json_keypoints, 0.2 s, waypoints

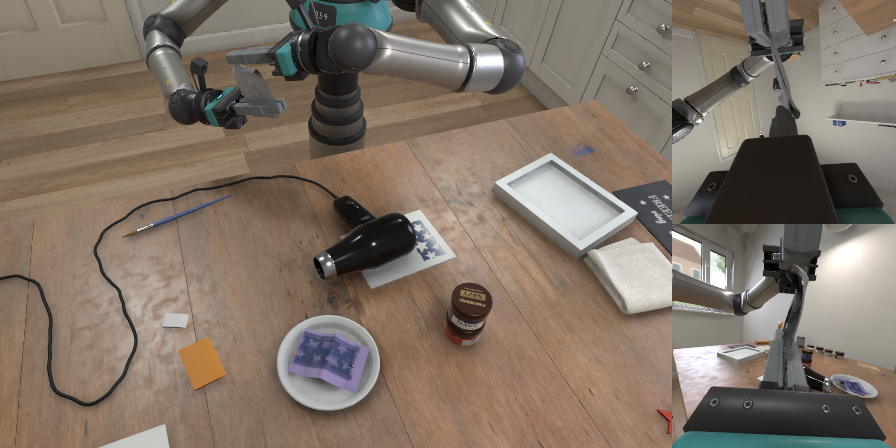R 389 72 216, 0 95 31, 100 0 0, 2. L 391 -3 291, 1 -95 -31, 100 0 2, 0. Camera 1024 499 744, -60 -29 -74, -45 89 1
{"right": {"points": [389.6, -41.6, 178.0, 378.3, 72.3, 215.6, 400.3, 72.3, 215.7]}, "left": {"points": [389.6, 110.9, 327.7, 400.5, -3.3, 291.0, 380.5, -3.3, 290.7]}}

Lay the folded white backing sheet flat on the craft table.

{"right": {"points": [389.7, -41.5, 178.0, 379.4, 72.5, 215.6, 399.4, 72.5, 215.7]}, "left": {"points": [389.7, 110.9, 327.6, 420.5, -3.2, 291.3, 360.5, -3.4, 290.3]}}
